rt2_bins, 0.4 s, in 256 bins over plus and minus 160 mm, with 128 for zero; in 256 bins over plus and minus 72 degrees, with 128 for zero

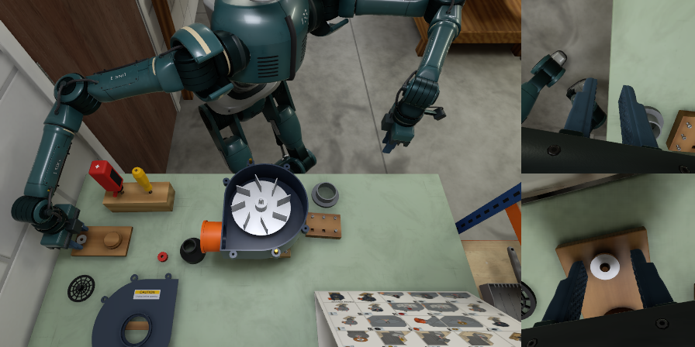R 62 -719 790, 0 0 -100, -77 63 0, 45. L 450 128 922, 0 0 -100, 64 -77 0, 24. Base. Camera 608 -474 1635, -39 31 -87, 63 77 -1

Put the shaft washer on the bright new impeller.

0 130 127 128 128 128 128 152 128 128 128 128 128 128 200 128 128 128
